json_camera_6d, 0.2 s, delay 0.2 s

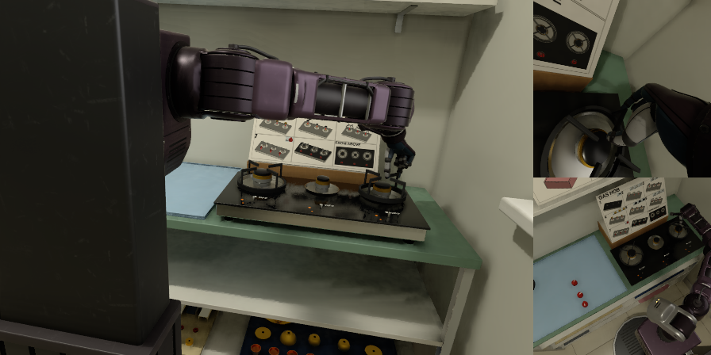R 368 -9 994, -10 98 20, 80 -4 60, 27, tips 12 12 105, 12 67 105, 5 38 52, -8 36 47, -18 35 43. Base. Camera 417, 6 -94 -33
{"arm": {"position": [0.368, -0.009, 0.994], "rotation": [-0.596, -0.217, 0.773, 0.797, -0.043, 0.603], "gripper": 0.027, "thumb": [0.012, 0.012, 0.105], "index": [0.012, 0.067, 0.105], "middle": [0.005, 0.038, 0.052], "ring": [-0.008, 0.036, 0.047], "little": [-0.018, 0.035, 0.043]}, "base": [0.000, 0.000, 0.000]}

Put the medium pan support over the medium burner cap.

{"arm": {"position": [0.367, -0.005, 0.995], "rotation": [-0.596, -0.217, 0.773, 0.797, -0.040, 0.603], "gripper": 0.012, "thumb": [0.013, 0.037, 0.099], "index": [0.015, 0.042, 0.099], "middle": [0.005, 0.038, 0.052], "ring": [-0.008, 0.036, 0.047], "little": [-0.018, 0.035, 0.043]}, "base": [0.000, 0.000, 0.000]}
